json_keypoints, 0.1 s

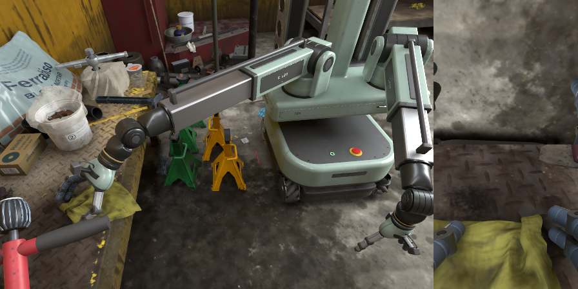R 514 -905 472, 44 -68 -59, -76 -63 15, 83, tips 0 -50 146, 12 49 147, -12 51 147. L 566 -18 196, 0 0 -100, 0 -100 0, 126, tips 0 75 145, 12 -74 147, -12 -74 147. Camera 916 -546 1024, -73 3 -68, 8 100 -4
{"right": {"points": [461.2, -823.9, 542.2, 553.5, -872.9, 464.0, 475.4, -937.7, 479.8], "thumb": [0.0, -49.7, 145.7], "index": [11.5, 48.7, 147.1], "middle": [-11.5, 51.5, 146.9]}, "left": {"points": [566.2, -18.3, 316.0, 566.2, -91.2, 195.9, 566.3, 54.9, 196.1], "thumb": [0.0, 75.2, 145.4], "index": [11.5, -74.1, 146.5], "middle": [-11.5, -74.1, 146.5]}}

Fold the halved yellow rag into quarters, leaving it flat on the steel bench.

{"right": {"points": [457.9, -826.4, 539.8, 562.4, -865.6, 460.6, 461.3, -948.0, 477.1], "thumb": [0.0, -70.5, 142.6], "index": [11.5, 56.3, 146.5], "middle": [-11.5, 59.5, 146.3]}, "left": {"points": [566.3, -18.2, 315.8, 566.3, -91.2, 195.7, 566.3, 54.9, 195.8]}}
